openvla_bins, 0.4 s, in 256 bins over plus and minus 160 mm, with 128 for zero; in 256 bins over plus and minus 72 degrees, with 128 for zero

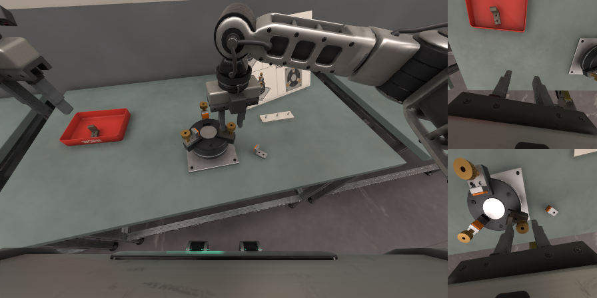R 20 -69 411, 1 57 82, 97 -21 13, 38. L -369 -90 321, 0 57 82, 100 1 0, 45. Base. Head 0 55. Camera 1295, 0 -57 -82

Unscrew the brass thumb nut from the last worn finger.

129 129 128 128 155 167 88 128 128 128 128 128 128 103 128 128 128 128 128
